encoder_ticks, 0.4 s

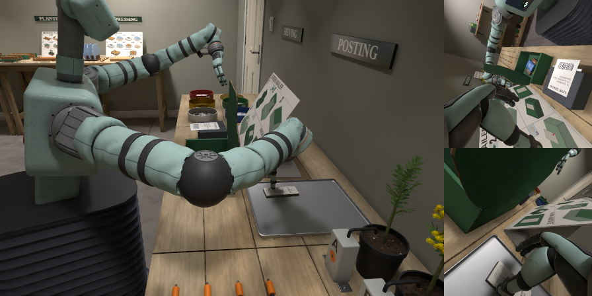R joints 67 78 -53 90 137 -72 -31, 553 -292 877, 0 1 -100, 34 94 0, 60, tips 13 5 106, 17 77 106, 3 78 105. L joints 94 52 -41 59 152 -116 -52, 629 175 1062, 35 -19 -92, 47 88 0, 74, tips 13 4 105, 18 -83 105, 3 -82 105. Torso joints 166. Base. Camera 113 -863 1318, 40 81 -44, 90 -44 1
2809,2935,1450,3072,3601,1224,1698,60,13,5,106,17,77,106,3,78,105,3122,2636,1579,2715,3783,730,1453,74,13,4,105,18,-83,105,3,-82,105,166,0,0,2048

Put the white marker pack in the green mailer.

2810,2854,1452,2925,3615,1170,1611,56,13,7,104,17,72,106,3,75,105,3122,2637,1579,2718,3783,731,1454,74,13,4,105,18,-83,106,3,-83,105,166,0,0,2048
